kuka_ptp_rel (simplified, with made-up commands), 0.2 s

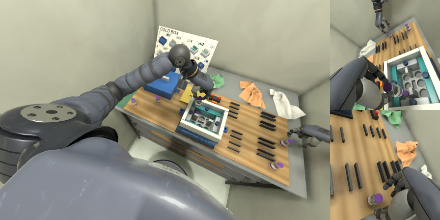R joints 74 63 -103 60 131 -46 -69, 553 -480 97, -7 -7 -99, 70 71 -10, 27, tips 15 18 124, 16 75 126, 7 43 74, -10 40 66, -22 39 60. L joints 44 29 -43 114 66 -80 -11, 465 31 248, 2 -6 -100, -32 95 -7, 7, tips 15 -31 124, 16 -63 125, 7 -45 63, -10 -42 56, -22 -42 51. Torso joints 810. Base. Camera 109 30 684, 44 23 -87, 45 -89 0

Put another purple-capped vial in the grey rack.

R: PTP_REL {A1 0.07, A2 0.09, A3 -0.04, A4 0.20, A5 -0.10, A6 0.07, A7 0.13}
R: GRIP(27.0)
L: PTP_REL {A1 1.01, A2 -5.89, A3 -3.41, A4 0.25, A5 -10.67, A6 -0.45, A7 12.23}
L: GRIP(0.0)
